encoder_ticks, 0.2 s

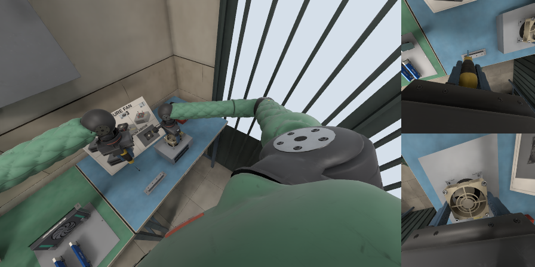R joints 46 51 -64 118 62 -92 -46, 633 -232 115, 0 0 -100, 97 26 0, 79. L joints 70 34 -81 127 75 -97 77, 557 18 260, 0 -1 -100, -22 -97 1, 29. Torso joints 881. Base. Head -38 50. Camera 125 -50 775, 50 -40 -77, -62 -79 0
2567,2633,1315,3385,2749,1001,1529,79,2848,2439,1121,3491,2899,946,2928,29,881,0,0,2048,1615,2616

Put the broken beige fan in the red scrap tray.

2566,2641,1324,3379,2755,1002,1549,69,2848,2439,1121,3491,2899,946,2928,0,881,0,0,2048,1615,2616
